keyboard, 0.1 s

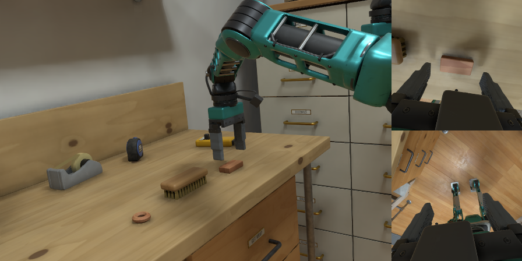R 432 111 906, 0 100 0, 99 0 13, 94. L 62 274 1005, 0 100 0, 63 0 78, 94. Camera 327, -2 20 98, 99 11 0

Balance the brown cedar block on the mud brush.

-
